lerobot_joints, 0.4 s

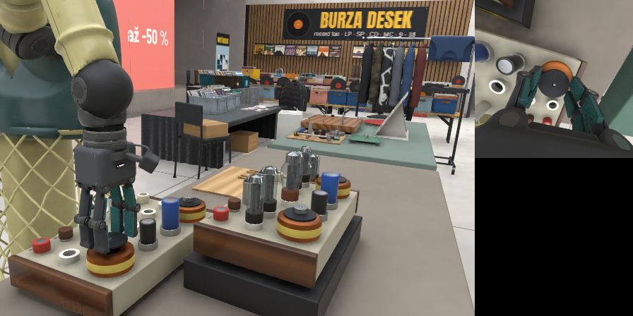R joints 141 37 -21 103 -25 -29 -7, 600 -638 130, 0 0 -100, -18 -98 0, 53. Torso joints 723. Base. Camera 941 -1129 409, -25 94 -25, 96 27 4
{"j1.pos": 140.6, "j2.pos": 36.6, "j3.pos": -20.9, "j4.pos": 102.7, "j5.pos": -25.0, "j6.pos": -28.9, "j7.pos": -7.4, "grip.pos": 47, "t1.pos": 723.2, "forward.pos": 0.0, "left.pos": 0.0, "turn_left.pos": 0.0}

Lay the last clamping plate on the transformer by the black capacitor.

{"j1.pos": 139.3, "j2.pos": 36.9, "j3.pos": -20.5, "j4.pos": 102.5, "j5.pos": -25.0, "j6.pos": -28.1, "j7.pos": -7.4, "grip.pos": 38, "t1.pos": 723.2, "forward.pos": 0.1, "left.pos": 0.1, "turn_left.pos": 0.0}
